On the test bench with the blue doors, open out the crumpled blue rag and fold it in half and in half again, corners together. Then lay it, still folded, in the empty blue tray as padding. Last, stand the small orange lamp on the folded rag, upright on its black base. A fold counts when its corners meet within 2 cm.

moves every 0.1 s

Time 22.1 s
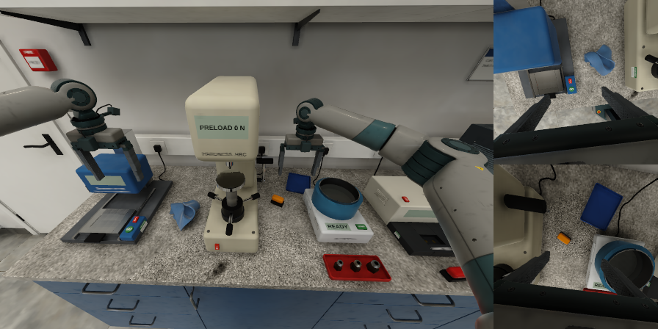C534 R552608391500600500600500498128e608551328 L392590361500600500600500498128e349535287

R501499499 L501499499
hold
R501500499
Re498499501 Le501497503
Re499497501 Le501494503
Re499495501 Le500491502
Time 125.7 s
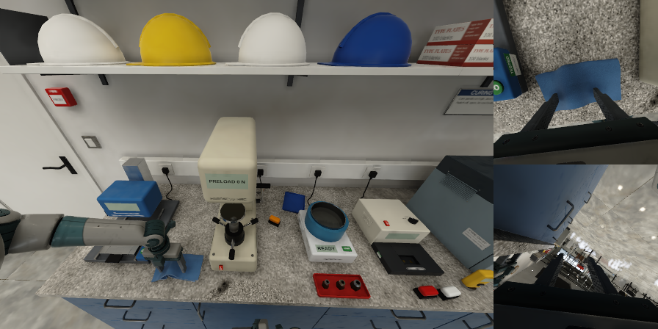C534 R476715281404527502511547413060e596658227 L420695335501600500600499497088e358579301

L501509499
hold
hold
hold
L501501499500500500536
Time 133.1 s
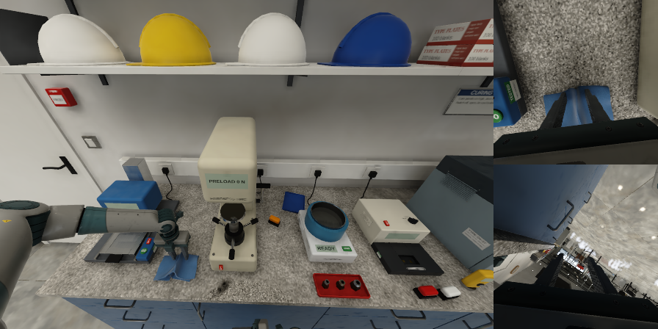C534 R476715281404527502511547413060e595658227 L423698349500600500600500500044e366582309

hold
L500501498500500500497
hold
L500502499500500500497
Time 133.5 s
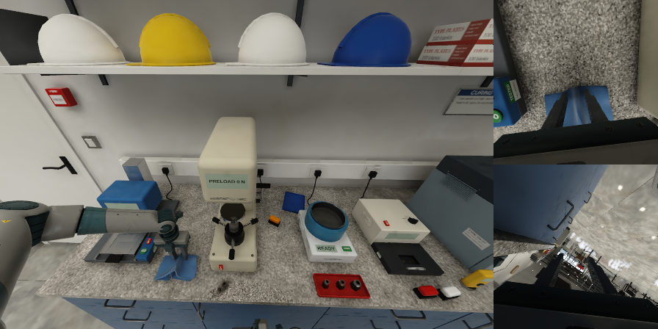C534 R476715281404527502511547413060e595658227 L423698349500600500600500500040e366582309

hold
L500502499500500500497
L500501498
L500501498500500501497
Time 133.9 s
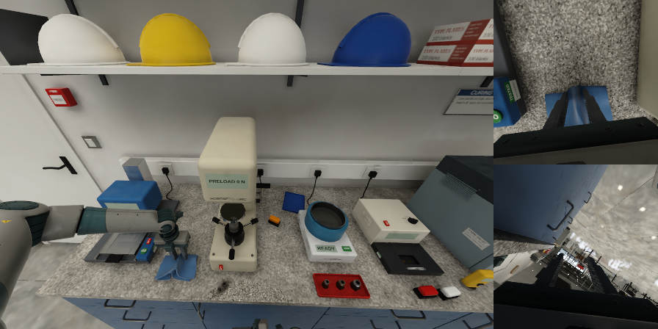C534 R476715281404527502511548413060e595658227 L423698349501600500600499500036e365582309

hold
L500499499500500500500
hold
hold
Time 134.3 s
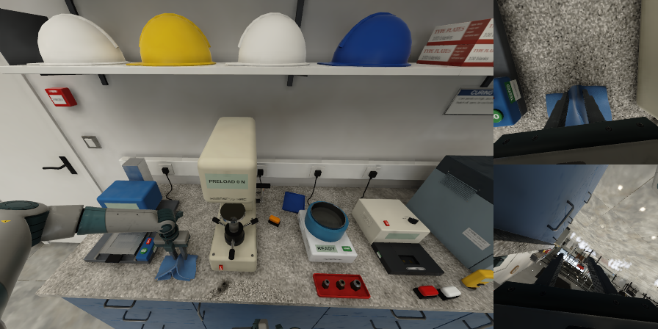C534 R476715281404527502511547413060e595658227 L423697349501600500600499500035e365581308

hold
hold
L501500499
L501500499500500500497
L501500499500500500497
L500500499500500500497
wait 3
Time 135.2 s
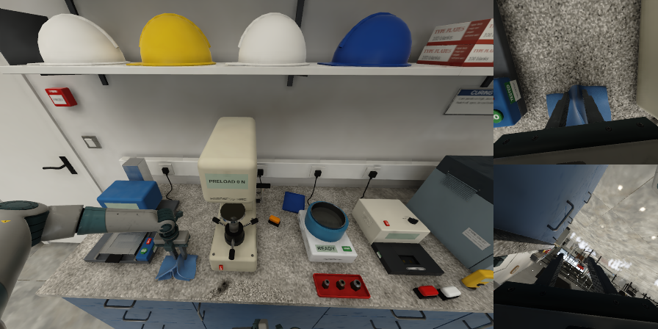C534 R476715281404527502511547413060e596658227 L423697349501600499600499500033e365582308

L501500499500500500497
hold
L500500499500500500497
hold
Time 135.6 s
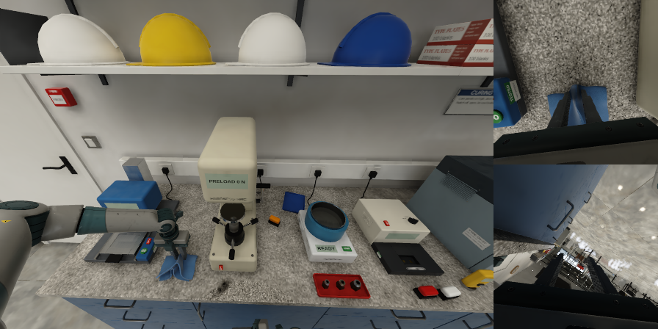C534 R476715281404527502511547413060e596658227 L423697349501600499600499500028e366582308

L500500498500500501497
hold
L501500498500500500497
hold
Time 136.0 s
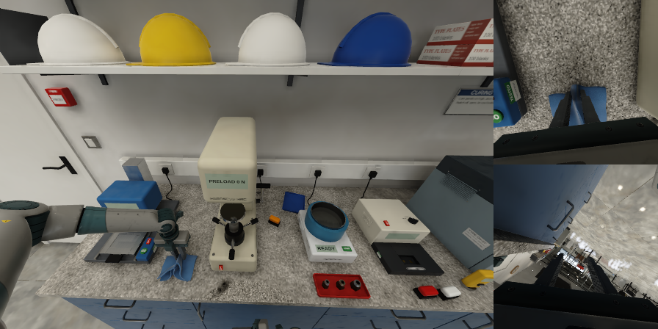C534 R476715281404527502511547413060e595658227 L423697349501600499600499500023e366582309

L500500499500500500497
hold
L500500499500500500497
hold
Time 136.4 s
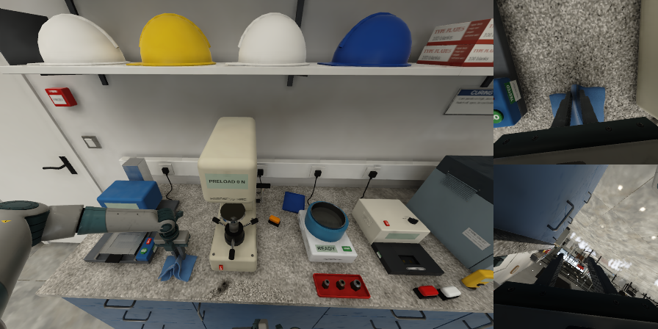C534 R476715281404527502511547413060e595658227 L423697349501600499600499500019e366582309

L500500498501500500497
hold
L500500498500500501497
hold
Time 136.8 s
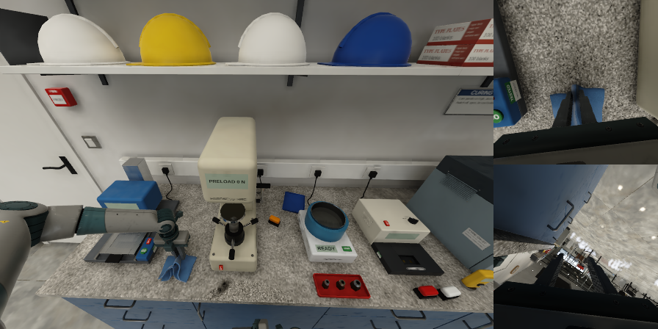C534 R476715281404527502511547413060e596658227 L423697349501600500600499500017e365582308

L501500498500500500497
hold
L500500498500500500497
L500500498500500500497
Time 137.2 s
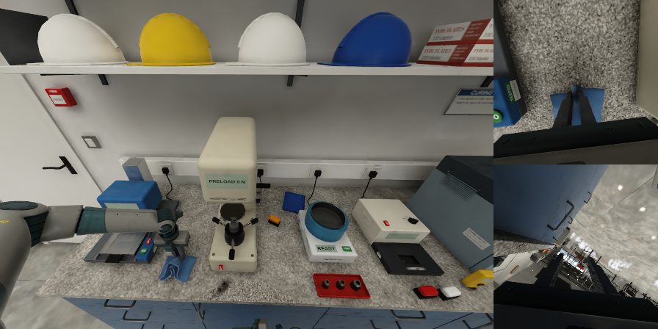C534 R476715281404527502511547413060e596658227 L423697349501600500600499500015e365582308

L500500499500500500497
L500500499500500500497
L500500499500500501497
L500500498500500501497
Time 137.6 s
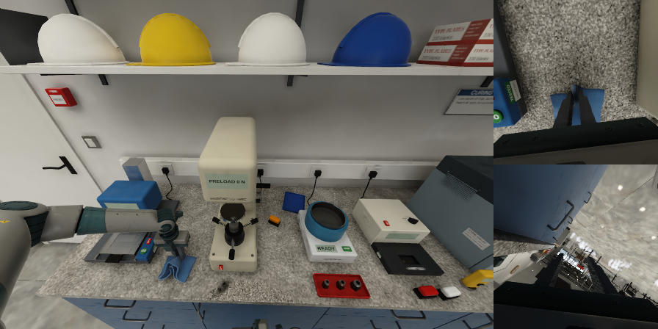C534 R476715281404527502511547413060e596658227 L423697349501600500600499500015e365582308

L500500498500500501497
L500500498500500500497
L500500499500500500497
R501498499500500500539 L500498498501500500496
R503493500 L500488498504500500505
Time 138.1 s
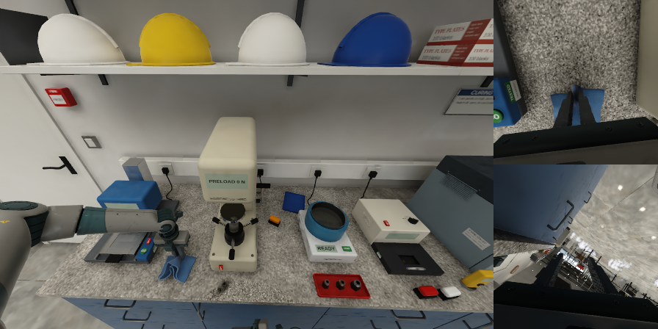C534 R476715281404527502511547413078e596658227 L423697349501600500600499500013e365582308

R505487502 L501478497507500501500
R506482503 L501469497510500501505
R506479503500500500500 L502464496511501500500
R508477503498501499500 L501460494512504500500e480482482
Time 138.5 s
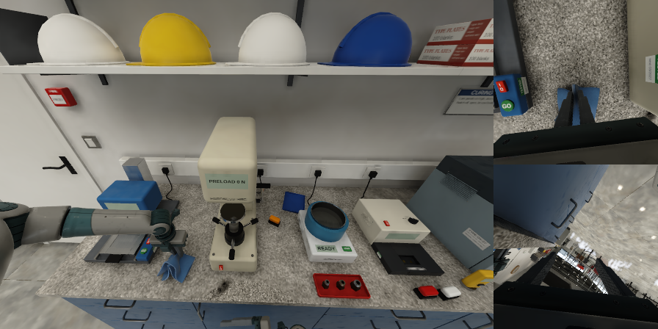C534 R478710282404527502511547413099e599657228 L423688348500599510600500500013e361578304

R509474503496501497500 L502456492514508499500e477481477
R510471504493502496500 L504450490517513498500e474479471
R512468505491503494500 L505447487519517497500
R513465506489504493500 L507447482521521497500
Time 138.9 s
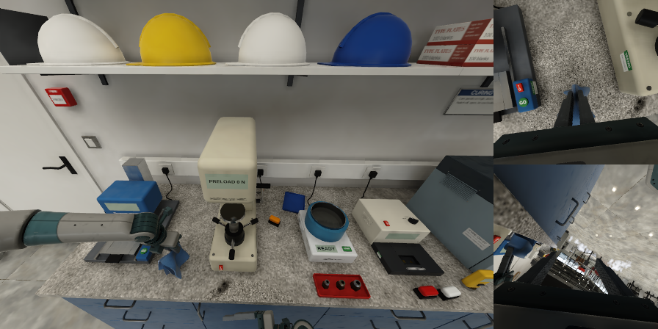C534 R481703284405532502511541410099e607653231 L423675346504597525599499489013e353572295

R514464506488504492500 L509453476520523496500
R513466507489505492500 L513464470516527495500
R512470507489505492500 L515476466512530495500
R511473507490505492500 L517487462508532495500
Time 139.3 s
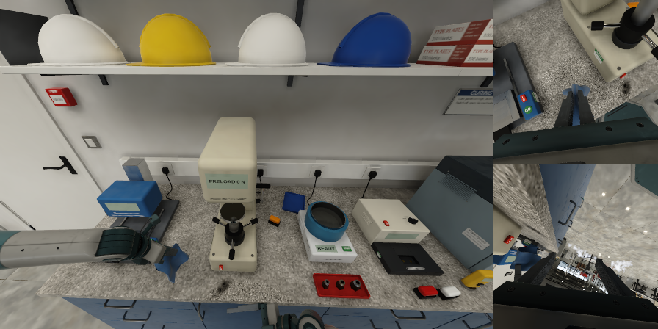C534 R485691286409541503510527404099e614650235 L427662337519589540591499458013e343569281

R512474508490505492500 L517494459507533495500
R512475509490505492500 L518498457506533495505
R511475509490506492500 L519501455506534494500
R510476509490506492500 L520503456506534495500
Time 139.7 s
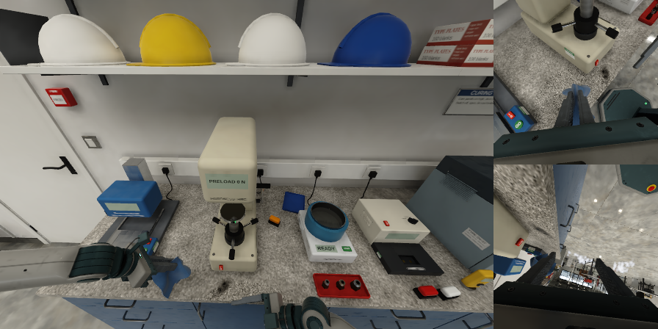C534 R488684289413549502507517402099e615649237 L432662325535586537574499432012e339567268

R508477508490506492500 L522506456505534495500
R507477510491505492500 L526510457504534496500
R505477511493504493500 L530516459502534497500e504508511
R502478513494504493500 L535523462501534498500
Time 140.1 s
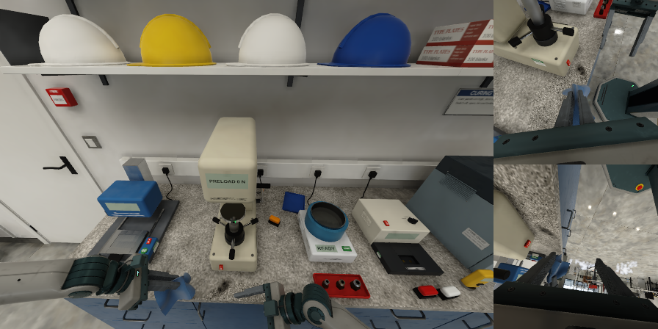C534 R490676293418557502502506400099e614650241 L441666311552582523540500408012e338567266

R500480513495503493500 L539528464500534499500
R497480513495503493500 L541530465500534500500e523523550
R497483512496503494500 L539529468500532500500
R498487508 L528521476500523500500
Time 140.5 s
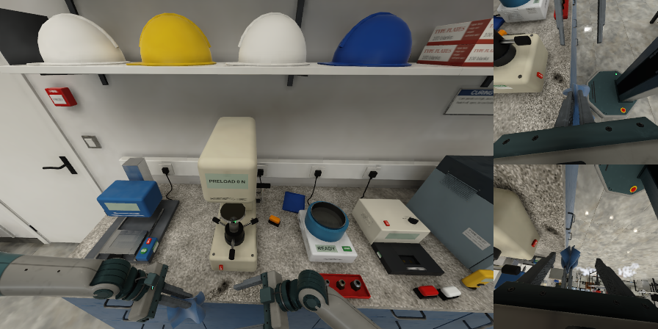C534 R489670297422563502498501400099e609651248 L453675300557582503506500400012e344574279

R499493504
L506504493501506500500
L503500496
R500499498500500500500
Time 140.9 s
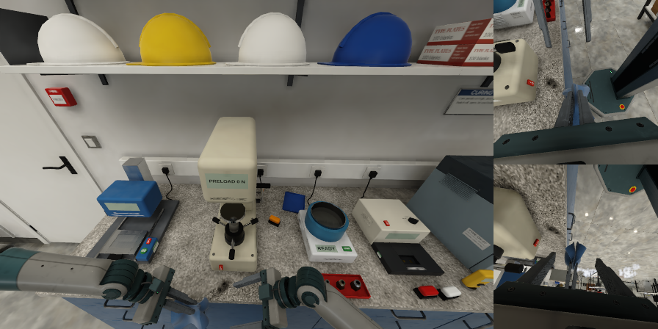C534 R489669298423564502498500400099e607652250 L455677298557582499498500400012e346576284

L501499499
hold
hold
R501499499
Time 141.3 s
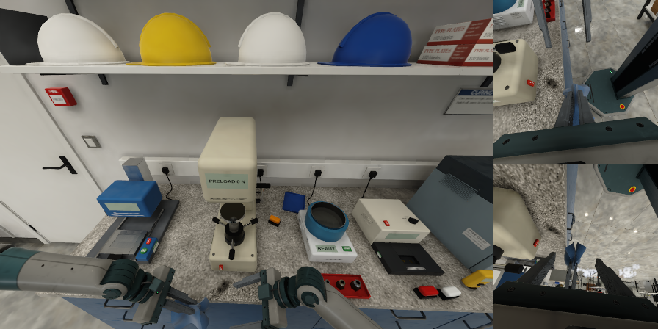C534 R489669297423564502498500400099e607652250 L455677298557582499498500400012e346576284

hold
hold
hold
hold
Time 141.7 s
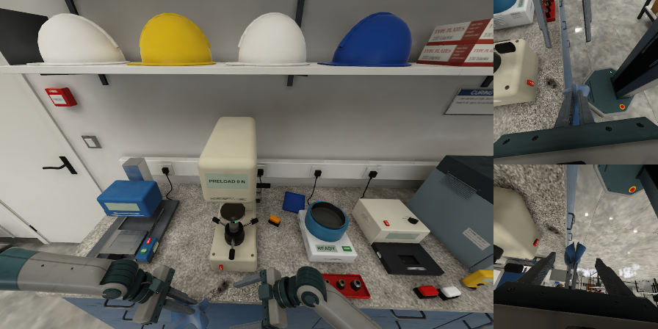C534 R489669297423564502498500400099e607652250 L455677298557582499498500400012e346576284

hold
hold
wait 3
L503497498499501494500e498499496
L505495498499501488500
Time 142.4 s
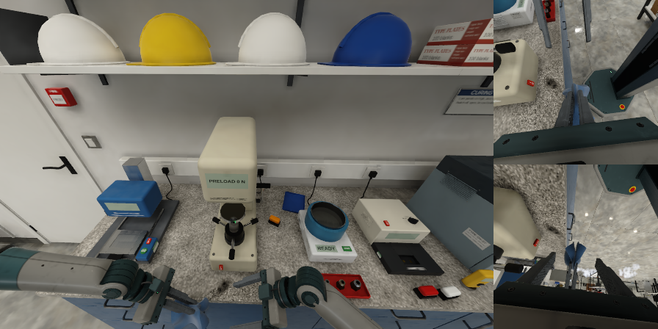C534 R489669297423564502498500400099e607652250 L455677298558581499498500400012e346576284

L505494498499501485500
L504494499500500486500e498491500
L503494499500500489500e499494500
L504495500500500490500e498498498
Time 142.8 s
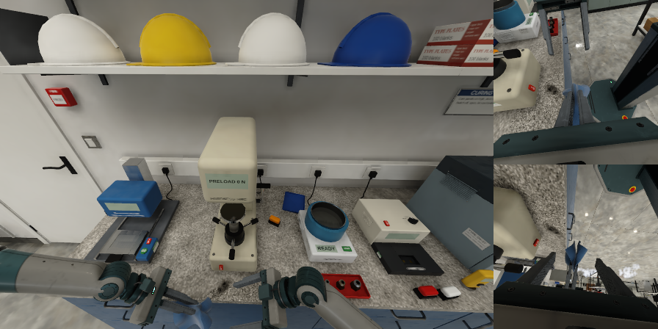C534 R489669297423564502498500400099e607652250 L456675297569572497497499400012e345574283

L504496500500500490500e495509487
L505495500500500488500e491520473
L504494499500500487500e489527463
L504491498500500484500e490530459
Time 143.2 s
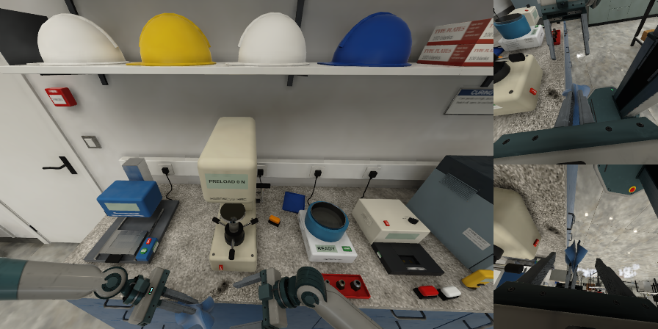C534 R489669297423564502498500400099e607652250 L457674298578563497497499400012e343578277

L504490498501500481500e493530462
L504489499501500480500e496531464
L504488500501499479500e499530469
L504488500500499479500e501530472
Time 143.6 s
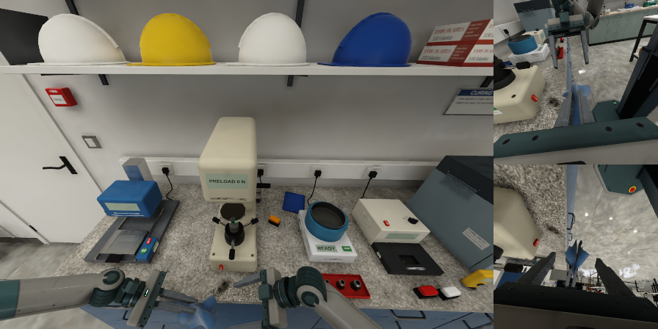C534 R489669298423564502498500400099e607652250 L458672297588547497496499400012e342587266

L504488500500499479500e504531475
L504488499500499479500e506532478
L503489499500500479500e508532481
L502491499500500484500
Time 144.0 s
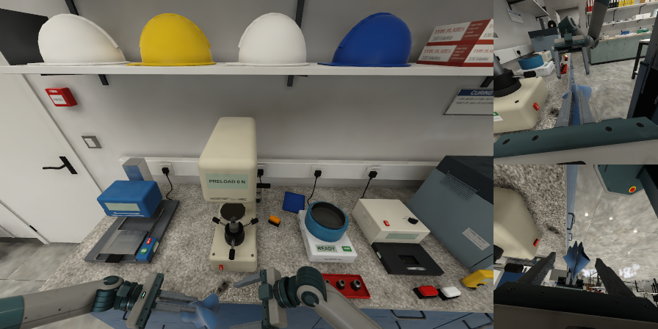C534 R489669298423564502498500400099e607652250 L459669297596528497497499400012e343597258

hold
hold
hold
hold
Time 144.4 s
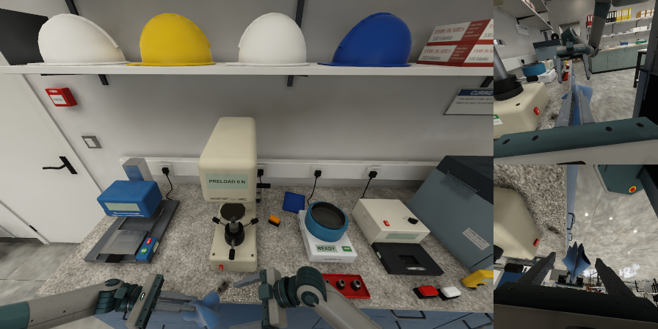C534 R489669298423564502498500400099e607652250 L459667297598518497497500400012e344600257

hold
hold
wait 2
R499498499500500499471
R492491499500500496500
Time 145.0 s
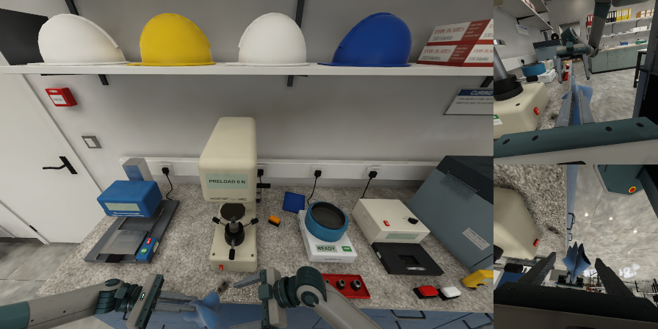C534 R489669298424564502498500400082e607652250 L459667297598518497497500400012e344600257

R482484498500500492500
R475478498500500488500
R471477497499500486500e433515536
R470480498499500485500e427513536
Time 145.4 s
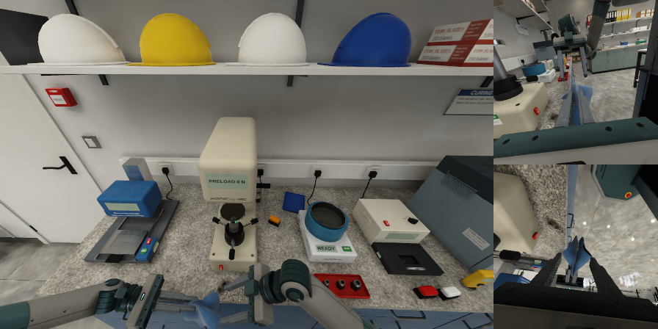C534 R481663297432573501498500400070e595655259 L459667297598518497497500400012e344600257

R470487498499500484500e427508536
R471495499500500483500e433501538
R473501499500500483500e439497536
R476506500500500485500
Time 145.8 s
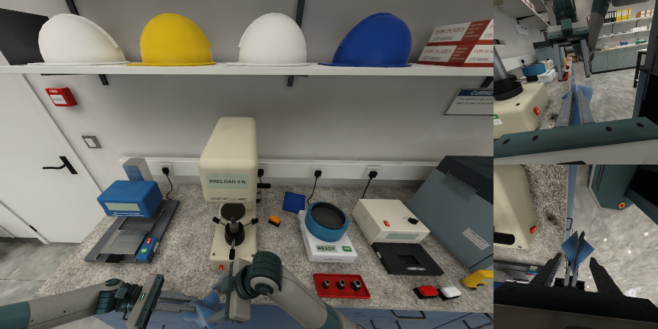C534 R473662297444583501498500400070e573657270 L459667297598518497497500400012e345600257

R479510500500500488500
R483513500500500492500
R486516499
R489517499
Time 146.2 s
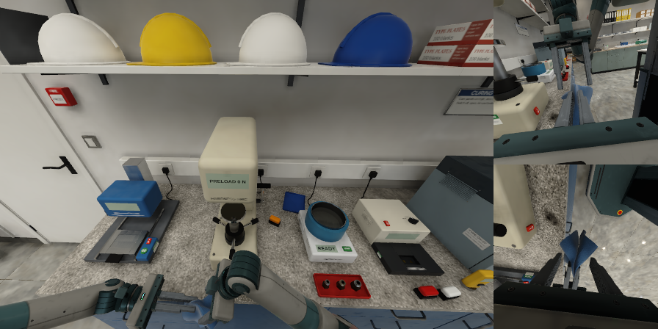C534 R466666297453588501498500400070e563656274 L460667297598518497497500400012e345600257

R490517499
R494513499
hold
hold
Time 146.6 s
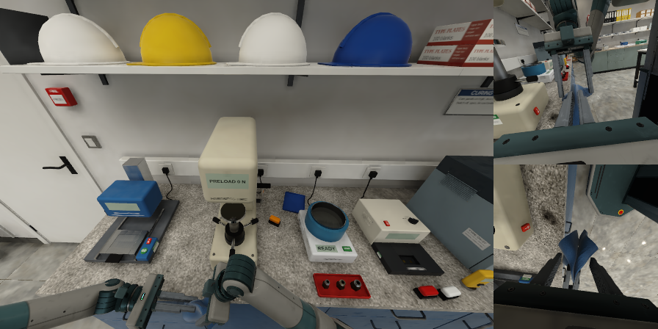C534 R464670297454589501498499400070e562657272 L459667297598518497497500400012e345600257

hold
hold
hold
R501499499501500500497
R501499499501500500508
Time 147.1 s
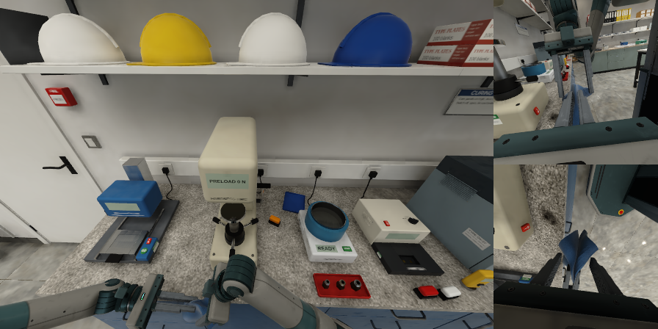C534 R464670297453589501498500400067e562657272 L459667297598518497497500400012e345600257

R501499499500500500497
hold
R501499499500500500497
hold
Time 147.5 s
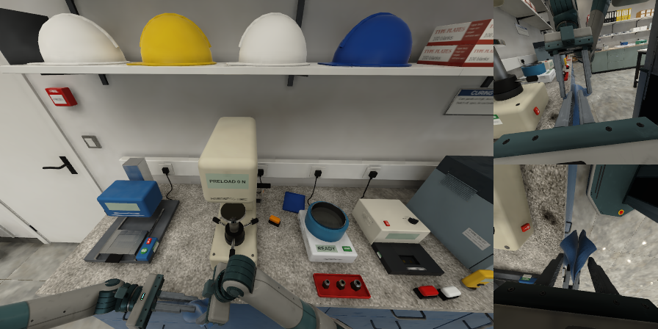C534 R464670297454589501498500400061e562657272 L459667297598518497497500400012e345600257

R501499499500500500497
hold
R501499499500500500497
hold
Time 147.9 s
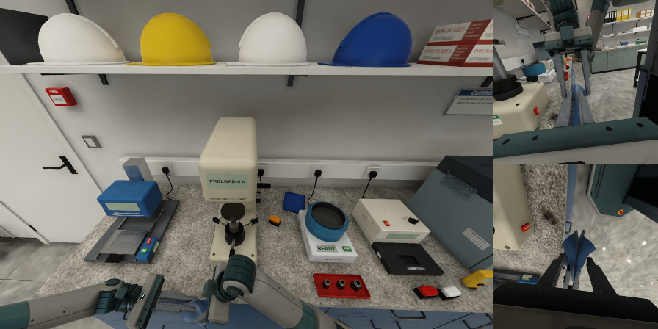C534 R464670297454589501498500400055e562657272 L459667297598518497497500400012e345600257

R501499499500500500497
hold
R501499499500500501497
hold
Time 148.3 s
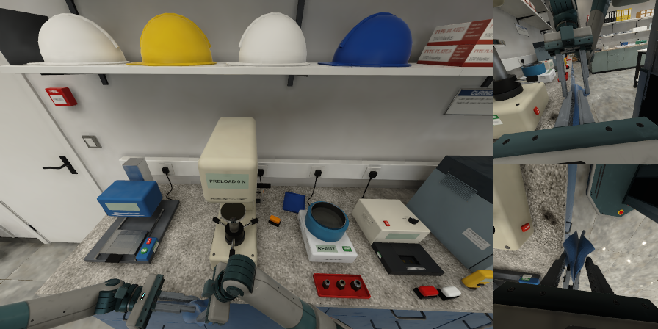C534 R464670297454589501498500400049e562657272 L459667297598518497497500400012e345600257

R501500499500500500497
hold
R500499499500500500497
R500499499
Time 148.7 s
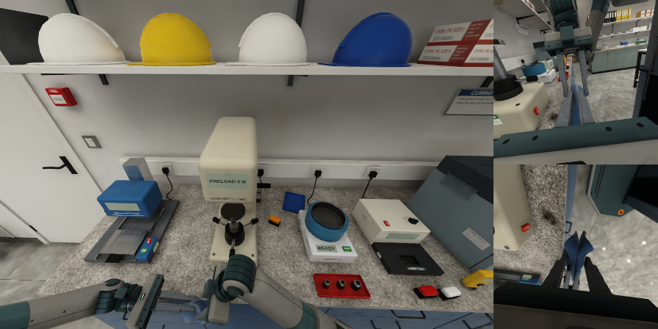C534 R464670297454589501498500400043e562657272 L459667297598518497497500400012e345600257

R501499499501500500497
hold
R501499499500500500497
hold
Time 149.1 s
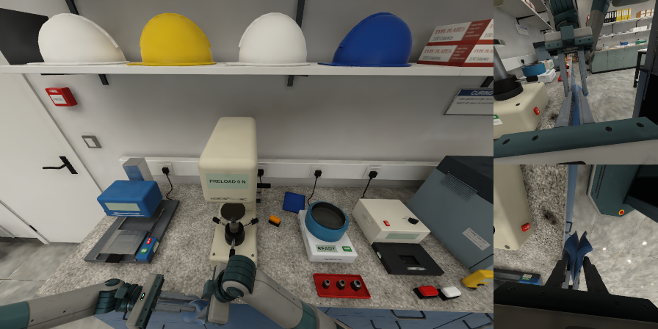C534 R464670297454589501498500400037e562657272 L459667297598518497497500400012e345600257

R501499499500500500497
hold
R501499499500500500497
hold
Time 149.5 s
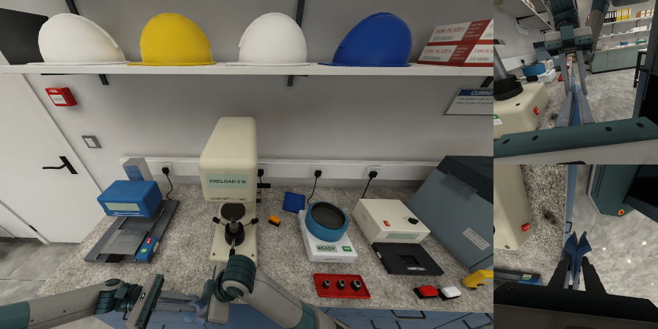C534 R464670297454589501498500400031e562657272 L459667297598518497497500400012e345600257

R501500499500500500497
hold
R501500499500500500497
hold
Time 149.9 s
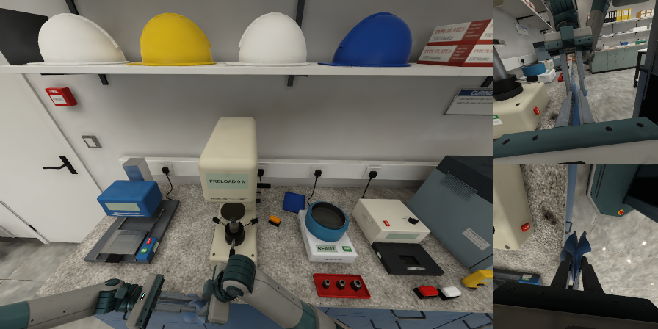C534 R464670297454589501498500400026e562657272 L459667297598518497497500400012e345600257

R501499499500500501497
hold
R501499499501500500497
hold
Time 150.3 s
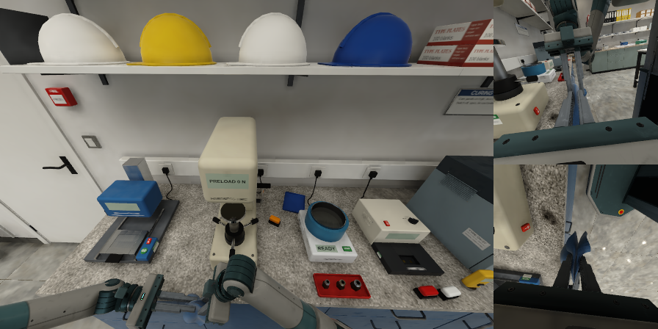C534 R464670297453588501498500400020e562657272 L459667297598518497497500400012e345600257

R501499499500500500500
Re501498503
hold
hold
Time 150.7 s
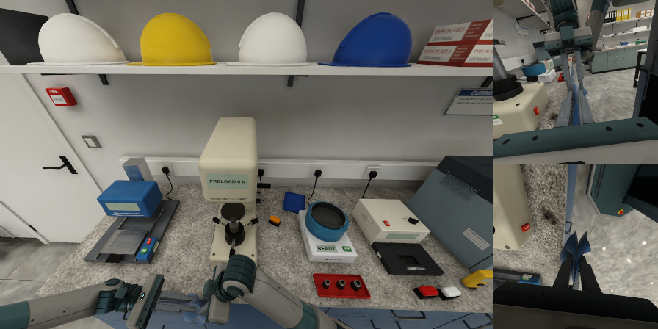C534 R464670297453589501498500400020e562657272 L459667297598518497497500400012e345600257

hold
hold
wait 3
R502501498500500503500e504503492
R505502498501500505500e509506483
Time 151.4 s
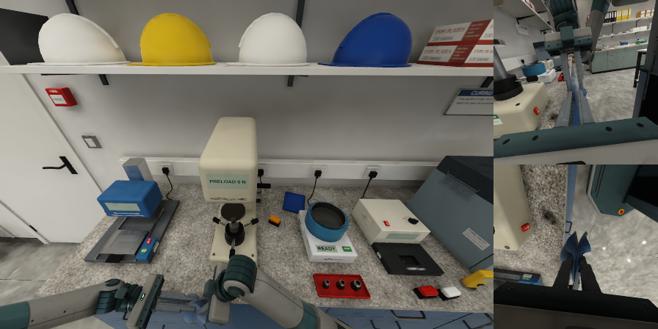C534 R464671297452588501498500400020e563657272 L459667297598518497497500400012e345600257

R507503498501500508500e513509475
R508504498501500508500e514509472
R508505499500500509500e514509471
R508505499500500509500e514508470
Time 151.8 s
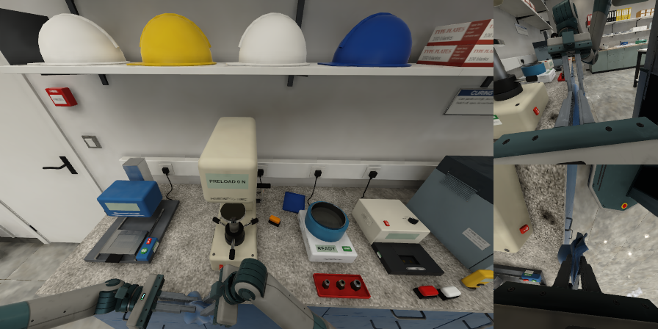C534 R466672297445583501498500400020e567659264 L460667297598518497497500400012e345600257

R508505499500500509500e513507470
R508504499501501508500e513506471
R509505499501501508500e515504474
R509505498501500508500
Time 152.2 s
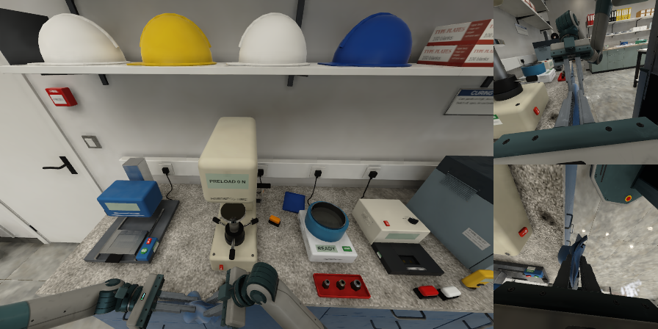C534 R468673297437578502497500400020e571661255 L460667297598518497497500400012e345600257

R509505498501500508500
R509505499500500508500 L500498499500499499505
R507504499500500506500
hold
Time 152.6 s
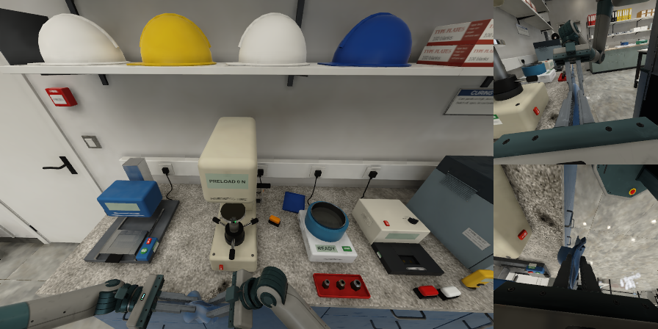C534 R470674297431572502498500400020e577662249 L460667297598517497497500400011e345600257

hold
hold
R502500499
hold
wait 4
